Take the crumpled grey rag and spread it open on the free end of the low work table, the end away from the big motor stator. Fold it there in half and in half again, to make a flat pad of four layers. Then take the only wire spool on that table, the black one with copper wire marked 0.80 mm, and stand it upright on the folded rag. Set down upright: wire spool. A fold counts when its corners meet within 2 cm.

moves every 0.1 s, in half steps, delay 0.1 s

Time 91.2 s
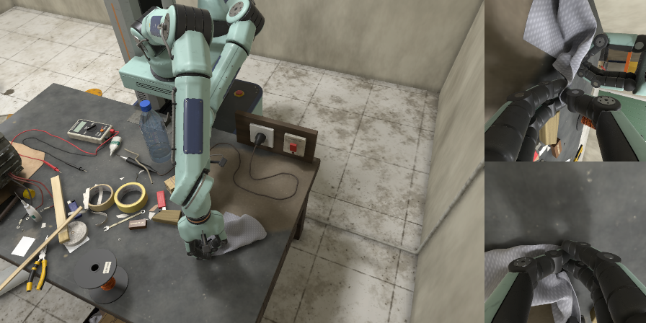C548 R461723360500600500402500481000t500497676i515503678m485504677e460602432 L452716390494557418505418443000t500500675i515494678m485493679e492640520

R474502474
R474502474
R473502476500500502500
R473502476t500495501i500503500m500503501
R474502474
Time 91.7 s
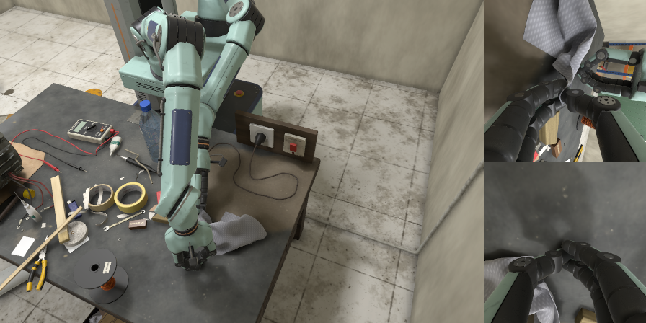C548 R454723353500600500402500481000t500497676i515503678m485504677e456607428 L452716390494557418505418443000t500500675i515494678m485493679e492640520

R474504474
R474504474
R472502473t500503499i500498499m500498499
R472504473t500508496i500494497m500494497
R472504473t500509496
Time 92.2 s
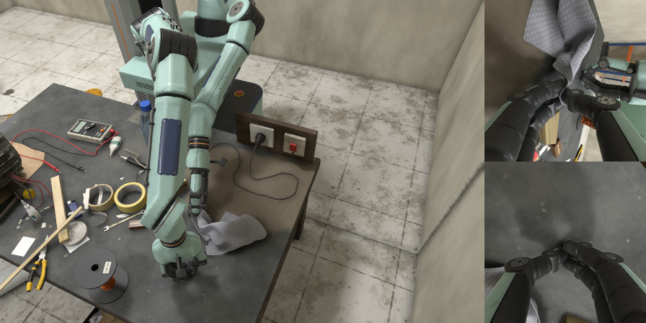C548 R447723346500600500402500481000t500493676i515506678m485506678e451612424 L453716390494557418505418443000t500500675i515494678m485493679e492640520

R473502476i500494497m500494497
R473502476t500512494i500490496m500490496
R474502474
R474502474i500491496m500491496
R474502474t500508496i500494497m500494497
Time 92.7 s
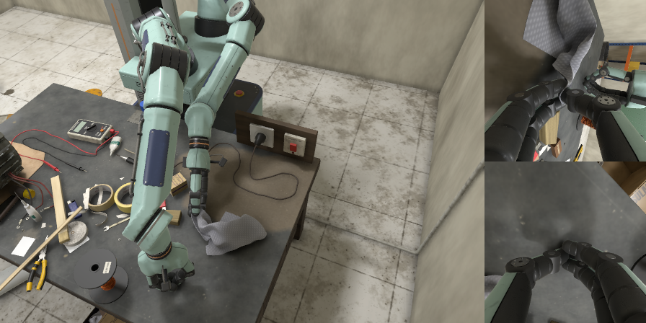C548 R440724339500600500402500481000t500494676i515504677m485504677e445619420 L452716390494557418505418443000t500500675i515494678m485493679e492640520

R479502478t500507497i500495498m500495498
R488502488t500508496i500494497m500494497
R495502495t500510496m500493497
Rt500509496
hold
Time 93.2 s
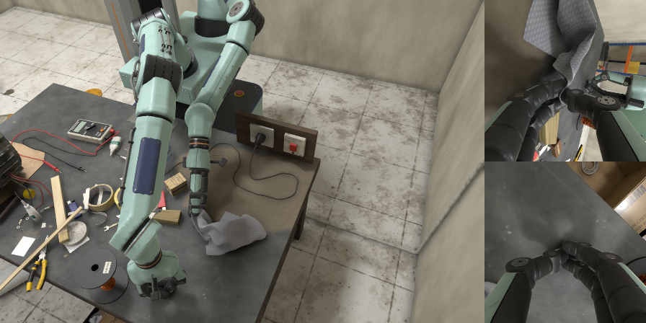C548 R436724335500600500402500481000t500494676i515504677m485504677e442622418 L453716390494557418505418443000t500500675i515494678m485493679e492640520

Rt500508496i500495497m500495497
R500492500i500494497m500494497
R500476500t500509496i500493497m500493497
R504458501t500514493i500489495m500489495
R510444500498498500500t500513493
R521436497494496499500t500511494i500491496m500491496
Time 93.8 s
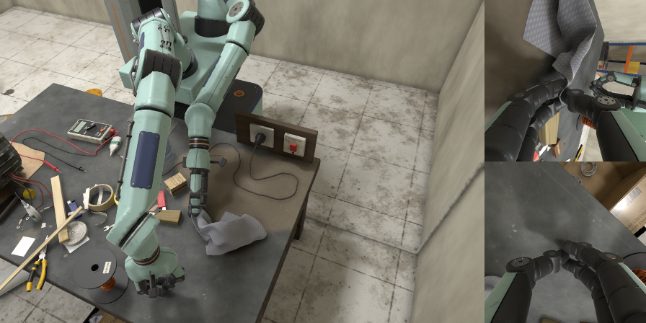C548 R437716335500600499402500481000t500495675i515504677m485504677e442617419 L452716390494557418505418443000t500500675i515494678m485493679e492640520

R537432496490492500500t500508496i500494497m500494497
R550432494486488500500t500506497i500496498m500496498
R554434492484486498500t500503498i500498499m500498499
R552434492484488498500t500501499i500499500m500499500
R550438492486488500500t500498500i500501500m500501500
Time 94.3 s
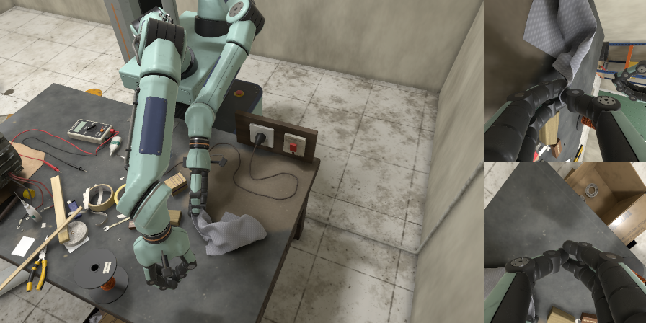C548 R449698333502599487404498471000t500494675i515505677m485505677e448602427 L453716390494557418505418443000t500500675i515494678m485493679e492640520

R544446493488490500500
R533458495490492498500m500501500
R523472496494494499500t500501500
R511488498
Rm500499500
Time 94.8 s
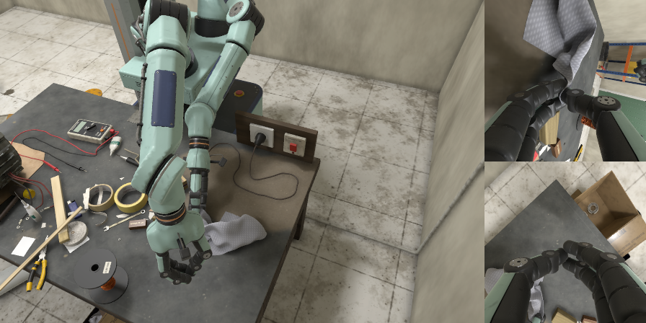C548 R457689331503598480406496465000t500493675i515506677m485506677e450596431 L452716390494557418505418443000t500500675i515494678m485493679e492640520

Rm500499500
Ri500499500
R503504509500502500500t500499500i500501500m500501500
R506516523504504501500t500495500i500504500m500505500
R510530540508506501500t500490501i500509501m500510501
R510544552510510502500t500489501i500511501m500511501
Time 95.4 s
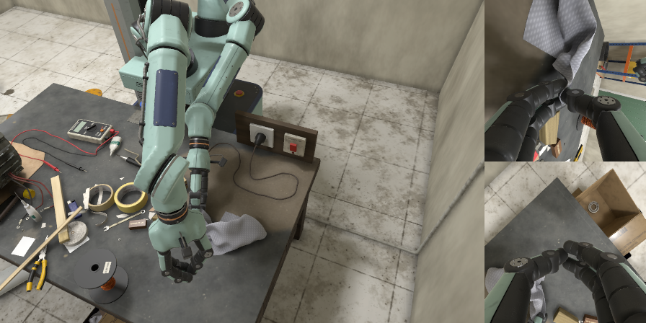C548 R458691335503598482406497467000t500491676i515508677m485508677e452595432 L452716390494557418505418443000t500500675i515494678m485493679e492640520

R513550561512512500500i500508501
R514552563514512500500i500504500m500503500
R514552563514510502500t500499500i500501500
R512550563514510502500
R511546556514510500500
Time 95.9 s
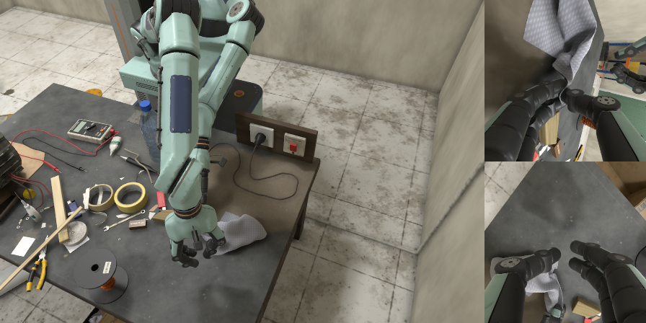C548 R461705351501600493403499476013t500481677i515517678m485517678e458594435 L452716390494557418505418443000t500500675i515494678m485493679e492640520

R509538546510508500500
R507526532508506501500
R504510515
hold
hold
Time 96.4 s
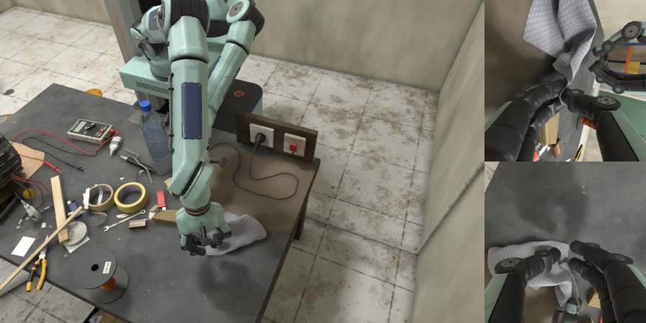C548 R463712360500600500402500481013t500481677i515517678m485517678e460595436 L452716390494557418505418443000t500500675i515494678m485493679e492640520

hold
R507512505t500503500i500497500m500497500
R516526513t500503499i500497499m500497499
R516536513t500511496i500491497m500491497
R511536508t500502500i500498500m500498500
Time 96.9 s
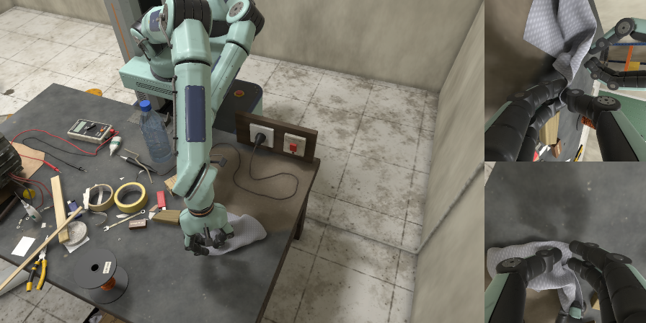C548 R466716362500600500402500481006t500485675i515513677m485513677e462597435 L453716390494557418505418443000t500500675i515494678m485493679e492640520

R504534503t500505498i500495498m500496498
R502528502t500496502i500503501m500503501
R500516502i500502501m500502501
hold
hold
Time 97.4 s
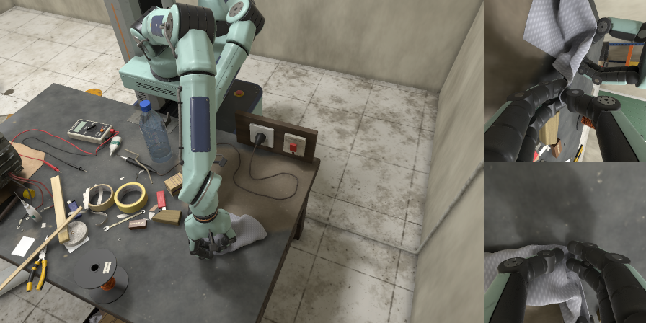C548 R466722362500600500402500481005t500486676i515513678m485513678e463600434 L452716390494557418505418443000t500500675i515494678m485493679e492640520

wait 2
R500502500
hold
R500502500
R500502500
hold
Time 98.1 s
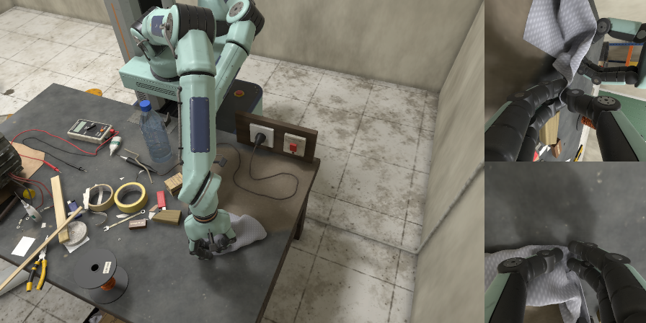C548 R466723362500600500402500481006t500485676i515513678m485513678e463601434 L452716390494557418505418443000t500500675i515494678m485493679e492640520

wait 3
R500502500
R500504500t500499501
hold
R500504500
hold
hold
R495504495
R484504485
R473504476m500501501
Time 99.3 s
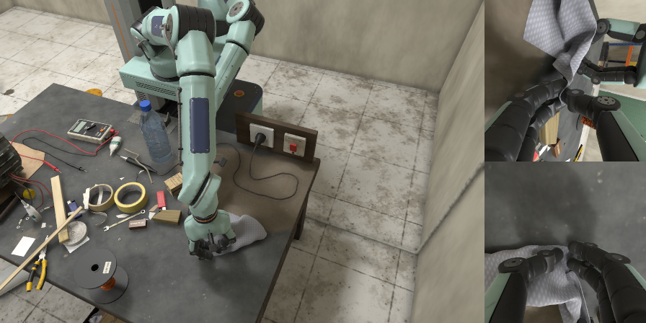C548 R466723362500600500402500481006t500485677i515513678m485513678e462601433 L453716390494557418505418443000t500500675i515494678m485493679e492640520

R470504471
R470504473500500500500
R470504473t500502500 L500500500
R470504473t500503499
R470504473
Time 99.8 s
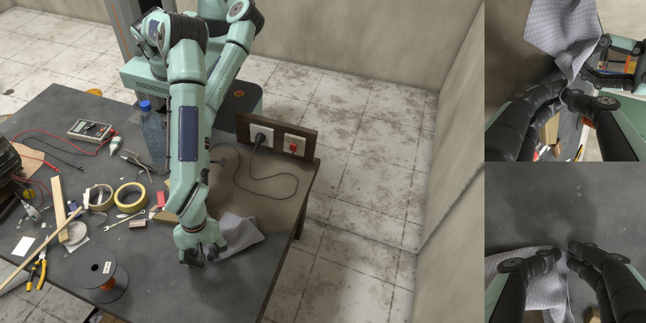C548 R459723355501600500402501481008t500482678i515513678m485513678e457605429 L453716390494557418505418443000t500500675i515494678m485493679e492640520

R470504473t500504499m500502501
R470504473t500504499
R470504473t500504499
R470504473m500502500
R470504473
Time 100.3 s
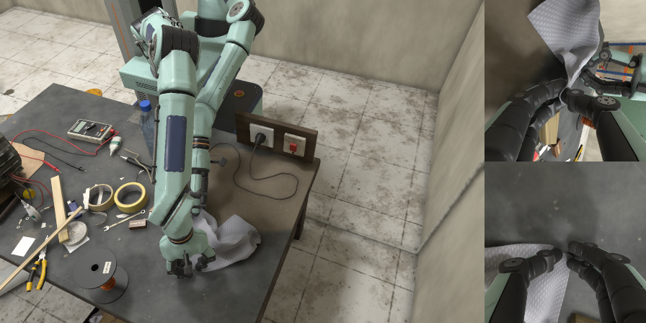C548 R452723348501600500402501481006t500485677i515513678m485513678e452610425 L453716390494557418505418443000t500500675i515494678m485493679e492640520

R470504473m500503500
R468504471t500503498m500503501
R468504471
R470504473m500499500
R473502476t500500501
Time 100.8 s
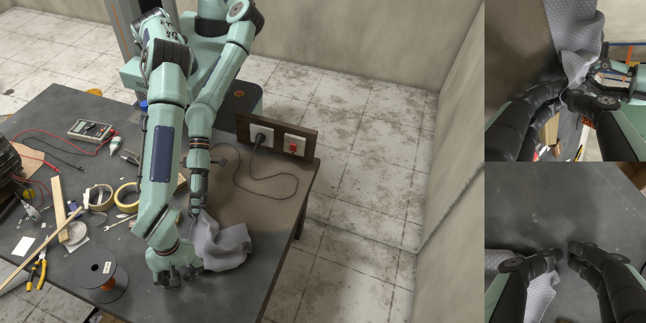C548 R444724341500600500402500481004t500487676i515513678m485514678e446617421 L452716390494557418505418443000t500500675i515494678m485493679e492640520

R479500480t500498501
L500500500
hold
hold
hold
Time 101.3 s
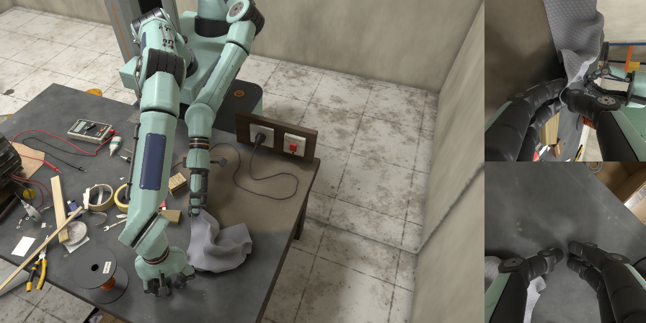C548 R440723338500600500402500481005t500486676i515513678m485514678e444619420 L453716390494557418505418443000t500500675i515494678m485493679e492640520

Rt500498501
hold
R500496500t500496501i500503500m500502500
R500478500t500492501i500506500m500505500
R500456500t500490500i500509500m500509500
R499434504498496500500t500490499i500510500m500510500
R497422508498488498500t500494499m500508500
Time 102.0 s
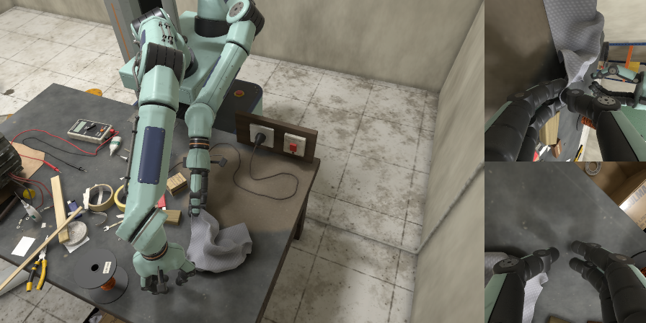C548 R441715338500600499402500480023t500476677i515521678m485521678e444613421 L453716390494557418505418443000t500500675i515494678m485493679e492640520

R493424517493472493500
R490438527488456488500i500502500
R488448535486448486500
R488452535486446486500
R487452532484446485500
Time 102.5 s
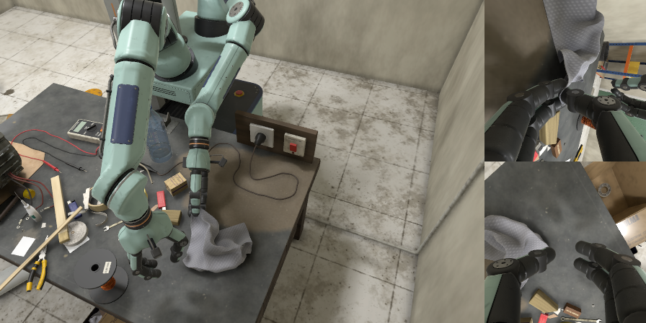C548 R438699345513599491417505444030t500473676i515525678m485526678e435590430 L452716390494557418505418443000t500500675i515494678m485493679e492640520

R485452532484446485500
R485454532486444486500
R487454530486444486500
R487454528486448486500
R487458528488454486500
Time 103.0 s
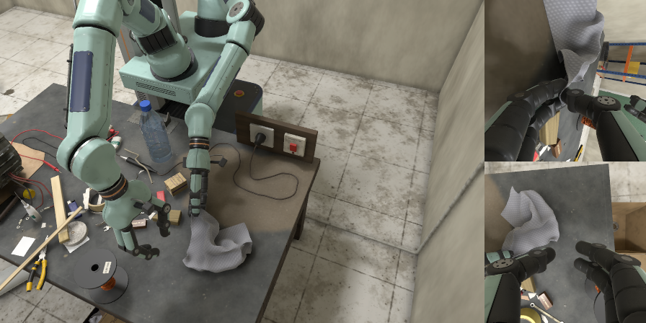C548 R435686353531594487456503410030t500473676i515525678m485526678e419576439 L452716390494557418505418443000t500500675i515494678m485493679e492640520

R490468523492462489500
R494476515493472491500
R497488508497486495500
hold
hold
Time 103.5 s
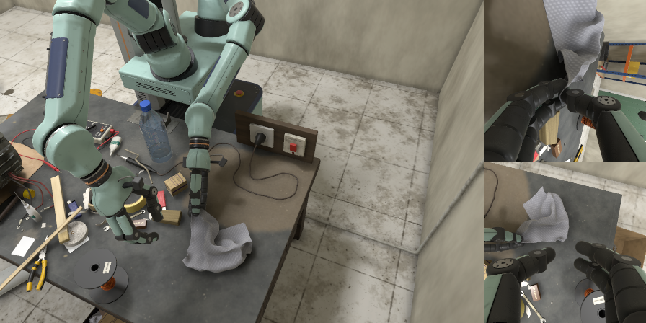C548 R434681356539591490476499403030t500473676i515525678m485526678e413574441 L453716390494557418505418443000t500500675i515494678m485493679e492640520

R500500500
R502500500500498500500t500498500i500502500m500502500
R514502504497490504500t500494500i500506500m500506500
R527504506497480508500t500491500i500509500m500509500
R543504511494466511500
R555506513492456515500
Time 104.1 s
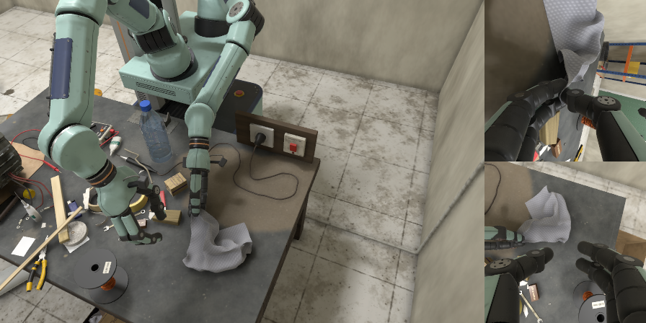C548 R438681357537593492486497401043t500466676i515532678m485532678e416574441 L452716390494557418505418443000t500500675i515494678m485493679e492640520

R562506516489452517500
R566508517489448519500
R566510517489446519500
R568510517489446519500
R568510519489446519500
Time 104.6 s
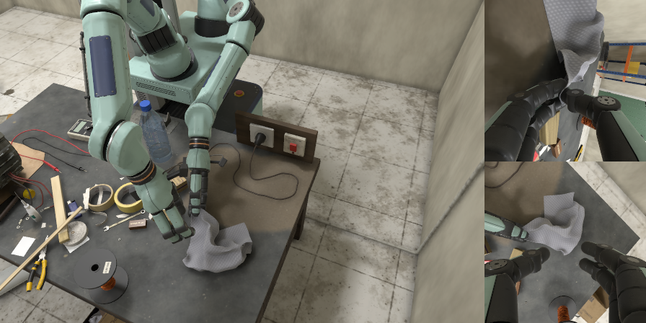C548 R454684362524597497534489407048t500464676i515535678m485535678e425574441 L452716390494557418505418443000t500500675i515494678m485493679e492640520

R568516521489446519500
R563532524491448517500
R558548527496450515500
R552556528498454514500
R548560530498458512500
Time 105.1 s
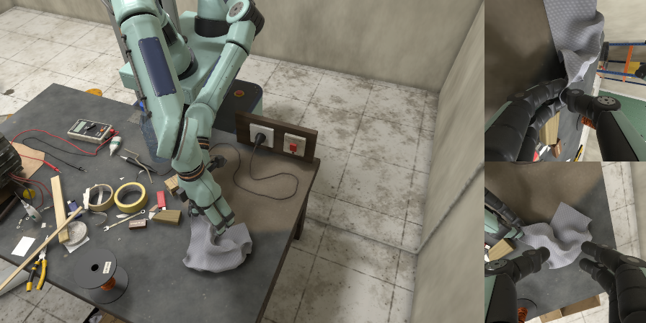C548 R471693368510599499576492435049t500464676i515535678m485535678e436578439 L452716390494557418505418443000t500500675i515494678m485493679e492640520

R544560529498460510500
R542558527499462508500
R533548521499470506500
R524534516499478506500
R513516508499488504500
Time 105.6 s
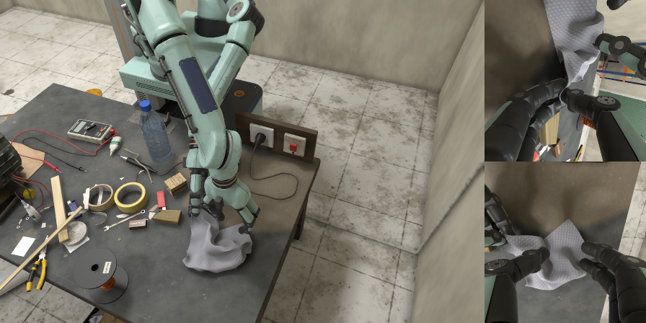C548 R481707375502600500593498464049t500464676i515535678m485535678e444584436 L453716390494557418505418443000t500500675i515494678m485493679e492640520

hold
hold
R500500502
R500504502
R500520502
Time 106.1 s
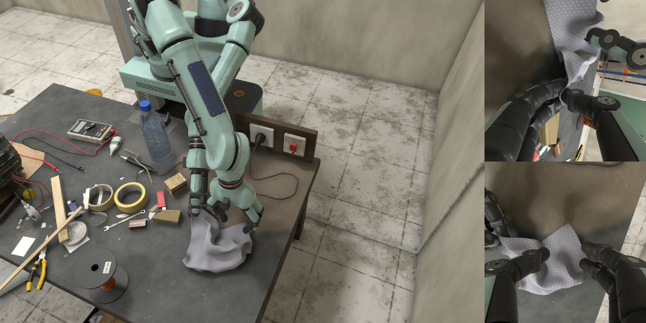C548 R482709376501600500594499467049t500464676i515535678m485535678e445585436 L452716390494557418505418443000t500500675i515494678m485493679e492640520

R499538504
R499548506
R499546504498500498500
R500542502
R500536502
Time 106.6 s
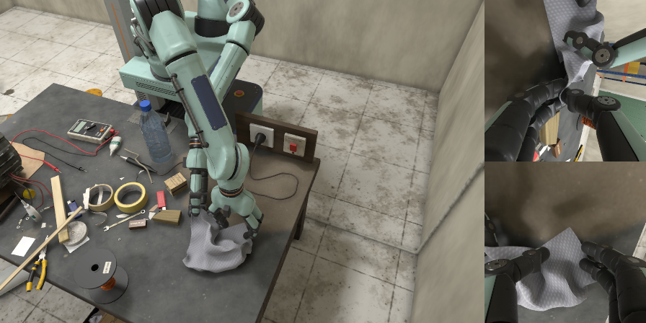C548 R482720377502600500594498467049t500464676i515535678m485535678e447590433 L452716390494557418505418443000t500500675i515494678m485493679e492640520

R500520500
hold
hold
hold
hold
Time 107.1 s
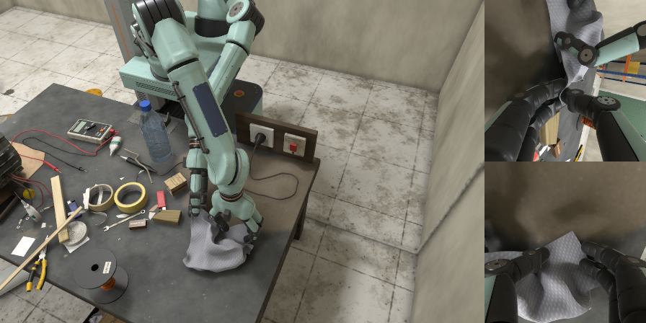C548 R482723376502600499594498467049t500464676i515535678m485535678e447592432 L452716390494557418505418443000t500500675i515494678m485493679e492640520

R500504500
R500508500
R500510500
R500512500t500500501
hold
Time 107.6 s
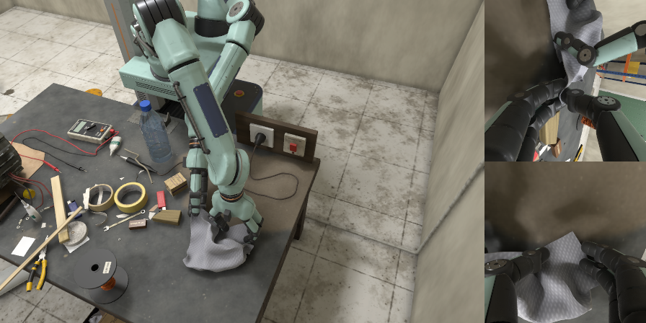C548 R482723377501600499594499467048t500464676i515535678m485535678e448592432 L452716390494557418505418443000t500500675i515494678m485493679e492640520

hold
Rt500500501
R500510502t500502501i500496500m500497500
Rt500504500i500495500m500495500
R500508500i500495500
Rt500504500i500495500m500495500
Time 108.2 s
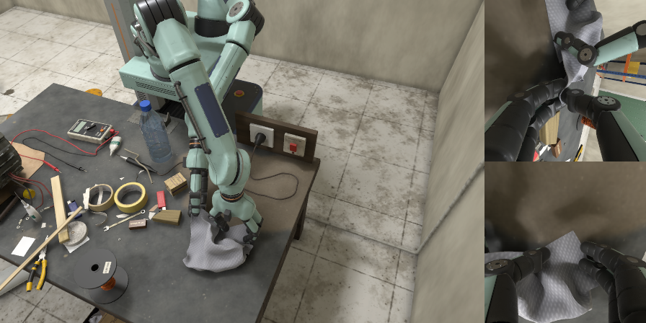C548 R482723377501600500594499467044t500465676i515531678m485532678e448592432 L452716390494557418505418443000t500500675i515494678m485493679e492640520

Rt500499500i500495500m500495500
Ri500495500m500495500
Ri500495500m500495500
R500506500i500495500m500495500
Rt500499501i500495500m500495500
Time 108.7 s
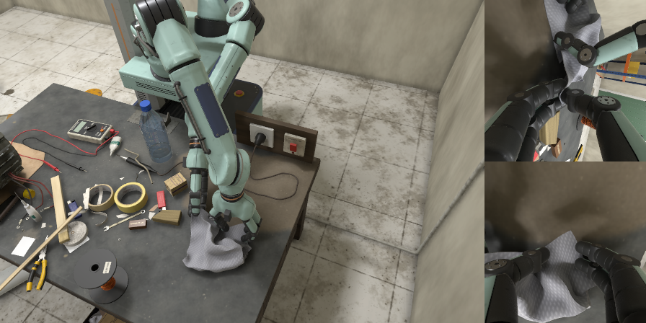C548 R482723377501600499594499467038t500464676i515524678m485526678e448592432 L453716390494557418505418443000t500500675i515494678m485493679e492640520

R500508500i500495500m500495500
Ri500495500m500494500
Ri500495500m500494500
Ri500495500m500494500
Ri500495500m500494500
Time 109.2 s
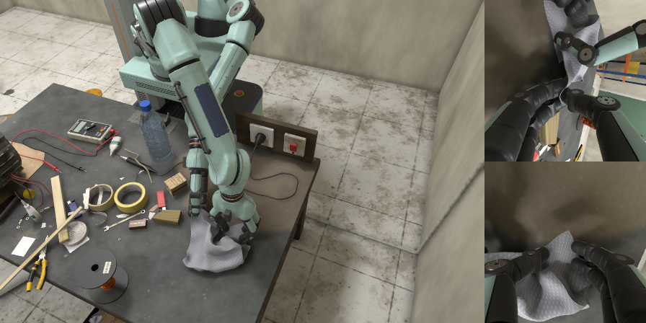C548 R482723376501600499594499467032t500463676i515517678m485519679e448592432 L452716390494557418505418443000t500500675i515494678m485493679e492640520

R498508502i500495500m500493499
R498508502i500494500m500493499
Ri500494500m500493499
Ri500494500m500494500
Ri500494500m500495500
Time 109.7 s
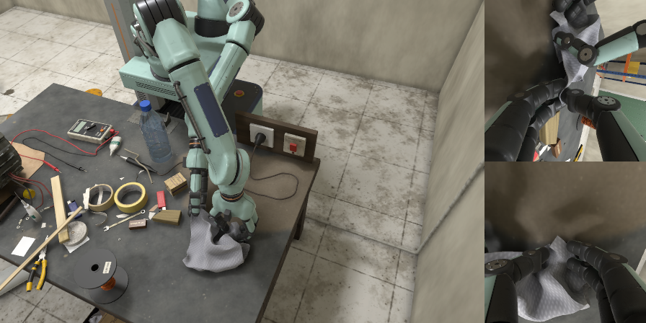C548 R482723377501600499594499467024t500464676i515509678m485512678e448592432 L452716390494557418505418443000t500500675i515494678m485493679e492640520

Ri500494500m500494500
Rm500493499
R498510502m500493499
Rt500512497i500492496m500490495
Rt500524493i500484491m500483491
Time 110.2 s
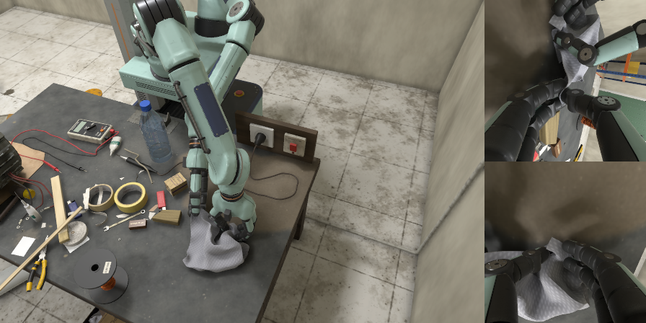C548 R482723377501600499594499467017t500464676i515502678m485505678e448592432 L452716390494557418505418443000t500500675i515494678m485493679e492640520

R500508500t500532488i500478487m500479488
Rt500528490
Rt500521492i500487493m500487494
L500500500
Rt500521492 L500500500
Rm500486493
Rt500522491
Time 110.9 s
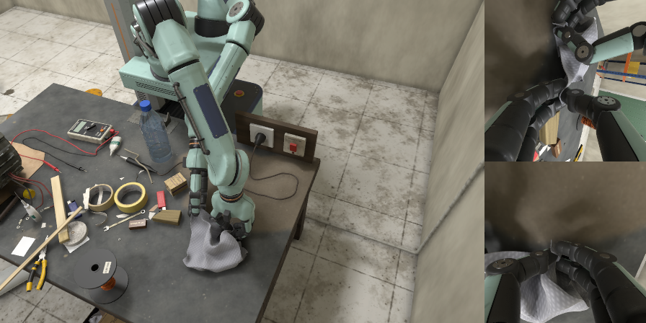C548 R482724377501600499594499467000t500477674i515493673m485495674e448593432 L452716390494557418505418443000t500500675i515494678m485493679e492640520

R500500500500500500500
R500490500
R502478498m500486492
R511464496
R519458493t500522490m500485492
R524458490 L502500500
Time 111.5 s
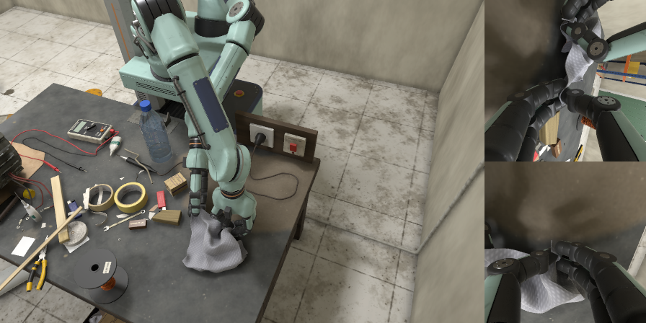C548 R484717376501600500594498467000t500477674i515493673m485495674e448590434 L452716390494557418505418443000t500500675i515494678m485493679e492640520

R526462488
R518476491
R509490497
hold
hold
